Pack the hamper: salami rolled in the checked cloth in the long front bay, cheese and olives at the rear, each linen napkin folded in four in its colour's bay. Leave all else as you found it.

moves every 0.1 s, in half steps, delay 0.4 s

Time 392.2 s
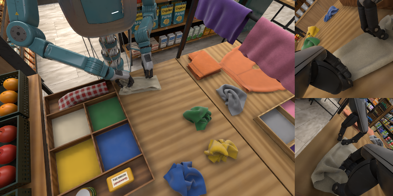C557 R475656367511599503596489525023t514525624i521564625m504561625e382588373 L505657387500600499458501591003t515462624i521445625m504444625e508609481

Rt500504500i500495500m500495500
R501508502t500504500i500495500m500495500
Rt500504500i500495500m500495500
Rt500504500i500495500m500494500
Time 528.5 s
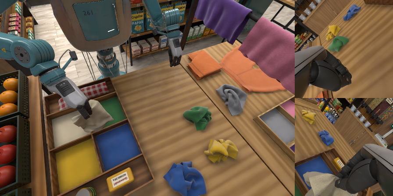C557 R450609297510599489565485426000t513535624i519549625m504550625e360561344 L539632387500600500458500591000t515455623i521448625m504452624e524621471

R462506452497516499500e494496501
R462508452496516497500
R462508452496516497500
R463510454497516499500
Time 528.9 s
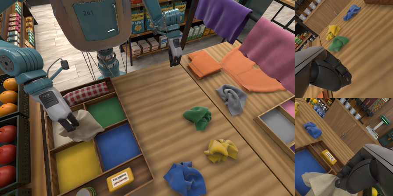C557 R442610286510598486556482419000t513535624i519549625m504550625e357562344 L539632387500600500458500591000t515455623i521448625m504452624e524621471

R471506461497512499500
R481504472497508499500
R488504486
R496502497500502500500
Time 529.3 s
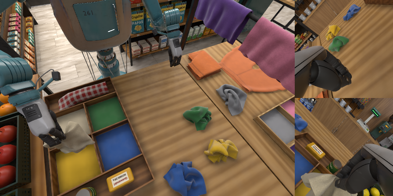C557 R434612276509598483546480413000t513535624i519549625m504550625e356563345 L539632387500600500458500591000t515455623i521448625m504452624e524621470

hold
hold
hold
hold
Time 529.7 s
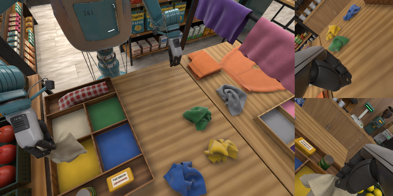C557 R430613271509598481541479411000t513535624i519549625m504550625e357563345 L539632387500600500458500591000t515455623i521448625m504452624e524621470

hold
hold
hold
R497498506
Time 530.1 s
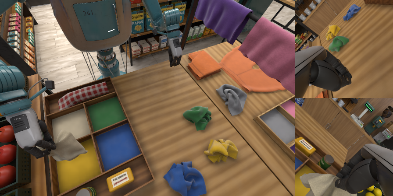C557 R430613271509598481541479411000t513535624i519549625m504550625e357563345 L539632387500600500458500591000t515455623i521448625m504452624e524621470

R491496518503500501500
R486496530
R484496535503500501500
R482496539504500503500
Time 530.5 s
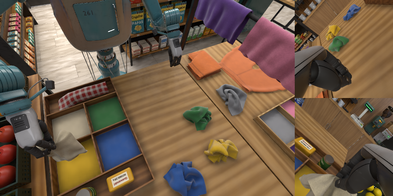C557 R430613271509598481541479411000t513535624i519549625m504550625e357563345 L539632387500600500458500591000t515455623i521448625m504452624e524621470

R485496540505500502500
R485496540e472488512
R482498539504500503500
R482498539504500503500
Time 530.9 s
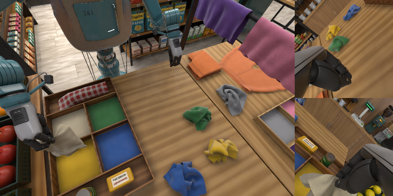C557 R427612278508598483541481411000t513535624i519549625m504550625e350563347 L539632387500600500458500591000t515455623i521448625m504452624e524621470

R482500539505500502500
R482500539
R482500539505500502500
R483500541
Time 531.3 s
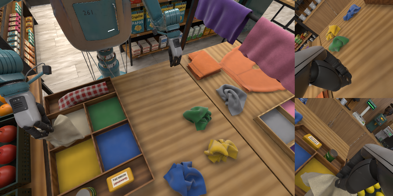C557 R424611285507599485541483410000t513535624i519549625m504550625e346561349 L539632387500600500458500591000t515455623i521448625m504452624e524621471

R484498538504498503500
R482500539504500503500
R482500539505500502500
R482500543505500502500
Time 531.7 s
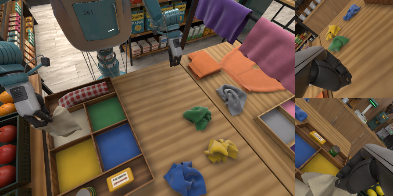C557 R419611295506599488541487410000t513535624i519549625m504550625e338560353 L539632387500600500458500591000t515455623i521448625m504452624e524621471

R479502547506500503500
R478504548506500503500
R478504548508500503500
R478506545508500503500
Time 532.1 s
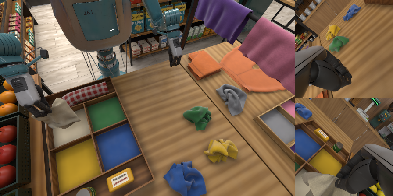C557 R416611302505599490542489410000t513535624i519549625m504550625e335560356 L539632387500600500458500591000t515455623i521448625m504452624e524621471

R482508539506500503500
R488508529506500503500
R493512517508500503500
R497524506509500504500
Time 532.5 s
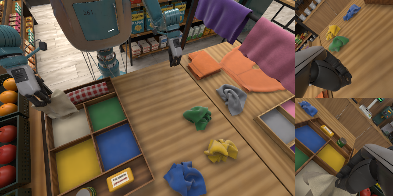C557 R410611314503600495542495409000t513535624i519549625m504550625e328559361 L539632387500600500458500591000t515455623i521448625m504452624e524621471

R500536500509500504500e511502490
R503542496509500504500
R503544494509500504500
R505544488506500503500
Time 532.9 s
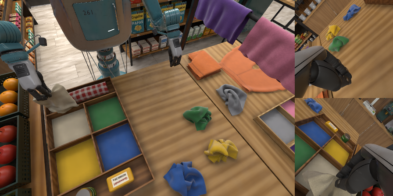C557 R408613319501600500542499409000t513535624i519549625m504550625e327559362 L539632387500600500458500591000t515455623i521448625m504452624e524621471

R508538480504500503500
R510528481504500503500
R508520485503500501500
R504510491
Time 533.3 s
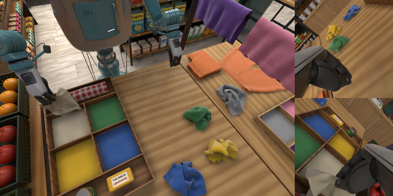C557 R408623319497600507541508409000t513535624i519549625m504550625e330562359 L539632387500600500458500591000t515455623i521448625m504452624e524621471

hold
hold
hold
hold
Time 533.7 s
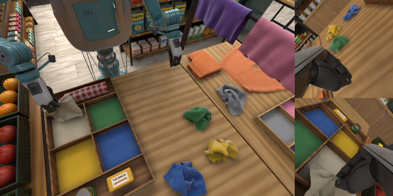C557 R410628316496599509541510410000t513535624i519549625m504550625e333563357 L539632387500600500458500591000t515455623i521448625m504452624e524621471

hold
hold
R498500501
R496496509
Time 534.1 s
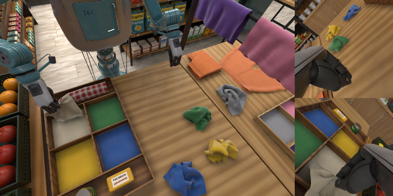C557 R410629315496599509542510410000t513535624i519549625m504550625e334563357 L539632387500600500458500591000t515455623i521448625m504452624e524621471

R491492518
R485490524
R483492524
R490494519
R495498512501498502500
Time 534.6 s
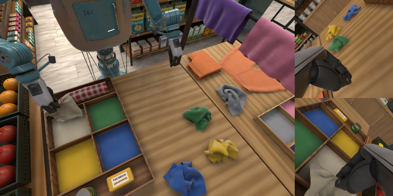C557 R410629316496599509542510410000t513535624i519549625m504550625e333563357 L539632387500600500458500591000t515455623i521448625m504452624e524621471

R501506497
R505512488
R509518479
R512520476
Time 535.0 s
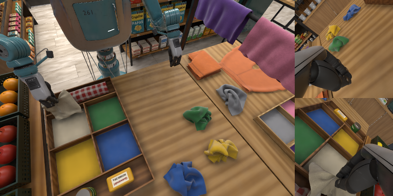C557 R407627321496599509542510410000t513535624i519549625m504550625e329562360 L539632387500600500458500591000t515455623i521448625m504452624e524621471

R512520476499500498500
R511520478
R508520480
R509518479e517504489
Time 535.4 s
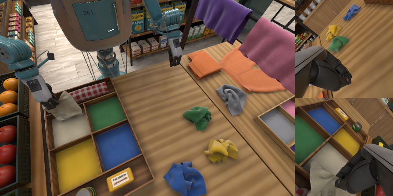C557 R408629319495599510542511410000t513535624i519549625m504550625e331563359 L539632387500600500458500591000t515455623i521448625m504452624e524621471

R509518479497500499500e517502489
R509516479
R505514484
R505510488
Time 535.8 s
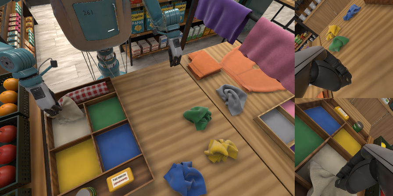C557 R410633314496599509542510410000t513535624i519549625m504550625e334565356 L539632387500600500458500591000t515455623i521448625m504452624e524621471

R504506495
hold
hold
hold
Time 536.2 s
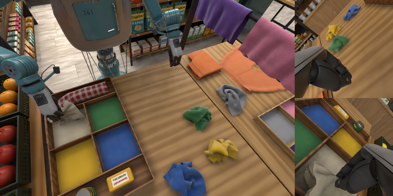C557 R412637309496600508542509410000t513535624i519549625m504550625e338566354 L539632387500600500458500591000t515455623i521448625m504452624e524621471

hold
hold
hold
hold
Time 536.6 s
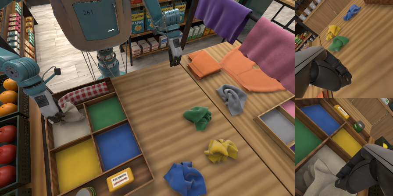C557 R412638309496600508542509410000t513535624i519549625m504550625e338567354 L539632387500600500458500591000t515455623i521448625m504452624e524621471

R502502495
R503504489497500499500
R506508486
R507512483497500499500
R508514480497502499500
R508514480497502499500
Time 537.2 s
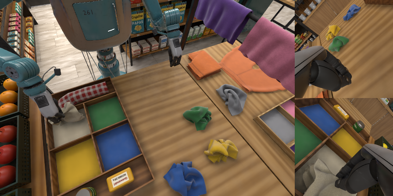C557 R413638308496600508542508410000t513535624i519549625m504550625e339567354 L539632387500600500458500591000t515455623i521448625m504452624e524621471

R509512482497500499500
R509512482496500497500
R507514483
R507516483497500499500
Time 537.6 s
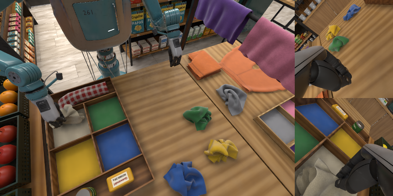C557 R414641304497600506542507409000t513535624i519549625m504550625e341568353 L539632387500600500458500591000t515455623i521448625m504452624e524621471

R507516483497500499500
R507516483496500497500
R508516485496500497500
R506518486495500498500
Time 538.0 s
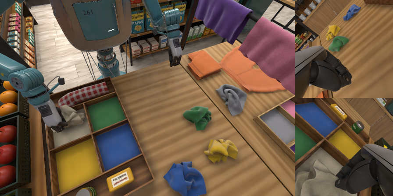C557 R416643300498600504542505409000t513535624i519549625m504550625e344570352 L539632387500600500458500591000t515455623i521448625m504452624e524621471

R506518486
R506518486497500499500
R505514488497500499500
R504510491497500499500
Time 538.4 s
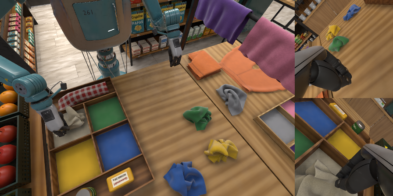C557 R417648296499600501542502409000t513535624i519549625m504550625e347573351 L539632387500600500458500591000t515455623i521448625m504452624e524621471

hold
R502502499
hold
hold
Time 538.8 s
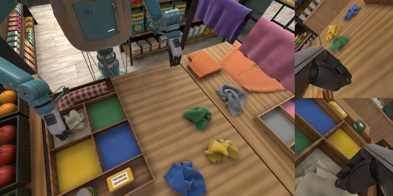C557 R419651294500600500542500409000t513535624i519549625m504550625e349575350 L539632387500600500458500591000t515455623i521448625m504452624e524621471

hold
Rt504519494i501489496m500496498
R499498503t503507497i502502500m500505500
R497496504t502494500i502516501m500516501
R498496505t502489500i501520501m501514500
R498496505t501487501i501518500m500514501
Rt500493500i500509499m500507500
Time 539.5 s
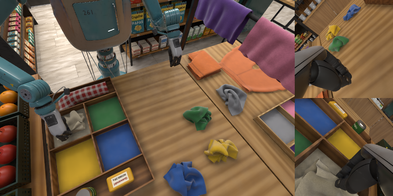C557 R419651294500600499542499409000t513535625i519549625m504550625e349575350 L539632387500600500458500591000t515455623i521448625m504452624e524621471

R499498503t500498500i500502499
R499498503
hold
R498500501502500499500
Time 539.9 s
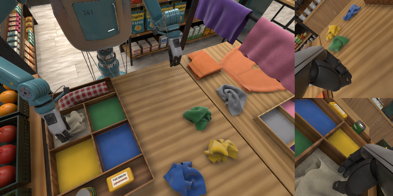C557 R418650295500600499542499409028t515525624i521569626m504567626e348575351 L539632387500600500458500591000t515455623i521448625m504452624e524621471

R500500500
R500500500
R500498500
R500488500
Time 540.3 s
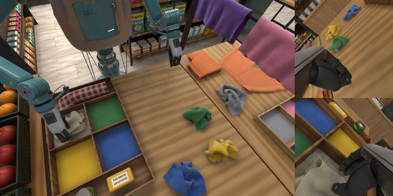C557 R418650295500600500542500409030t515524624i521569625m504569625e348575351 L539632387500600500458500591000t515455623i521448625m504452624e524621471

R501476502e495482496
R499462503
R497454504499500503500
R497452508501500502500
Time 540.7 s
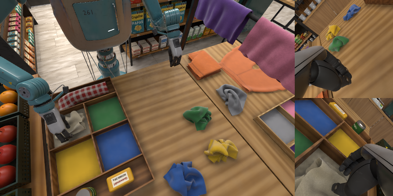C557 R418650295500600500542500409030t515524624i521569625m504569625e348574351 L539632387500600500458500591000t515455623i521448625m504452624e524621471

R498456510503500501500
R494460514505500502500
R489462517
R483464524505500502500
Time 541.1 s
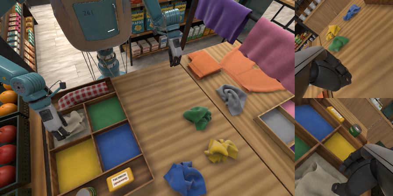C557 R418641296500600500542500409030t515524624i521569625m504569625e345569350 L539632387500600500458500591000t515455623i521448625m504452624e524621471

R480466531506500503500
R476468537506500503500
R476472540506500503500
R478478536
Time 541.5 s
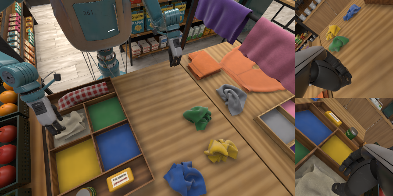C557 R416633300499600502542503409030t515524624i521569625m504569625e341566352 L539632387500600500458500591000t515455623i521448625m504452624e524621471

R484486526504500503500
R491494514
hold
hold
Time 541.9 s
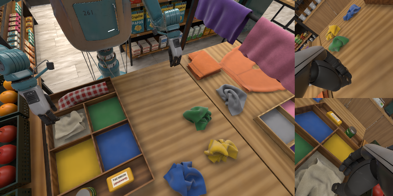C557 R412627307497600506542507409030t515524624i521569625m504569625e336563355 L539632387500600500458500591000t515455623i521448625m504452624e524621471

hold
R509492500t500496500i500504500m500504500 L496500502500496500500t502489495i500509496m500501499
R522480500499500498500 L493502504499494498500t501503499i500497499m500490501
R536470499496500497500e521488484 L491504505499490498500t500519501i500486501m500482502
R546464501496500497500 L488504504497488499500t500524502i500483501m500481502
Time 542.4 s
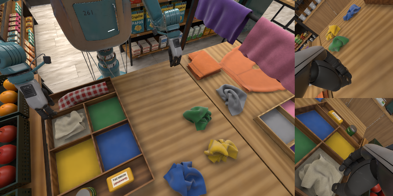C557 R409625310496600508542509409030t515524624i521569625m504569625e334562356 L539632387500600500458500591000t515455623i521448625m504452624e524621471

R551464503 L487502505496488497500i500483500m500485500
R551466503497500499500 L485504506496488497500m500490499
R553470502496500497500 L488504506497486499500m500495500
R554476504496500497500 L487502505497486499500
